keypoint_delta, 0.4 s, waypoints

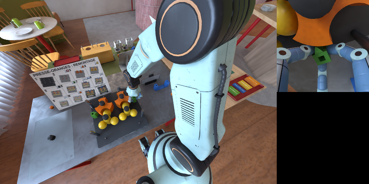R -32 602 328, -1 100 -1, 49 1 87, 23, tips 0 -22 145, 15 8 144, -17 9 145. Base. Camera 1489, 0 85 53, 100 0 0

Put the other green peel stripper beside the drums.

R500505500507499513493499488t499509497i497497498m508492495 B500500500
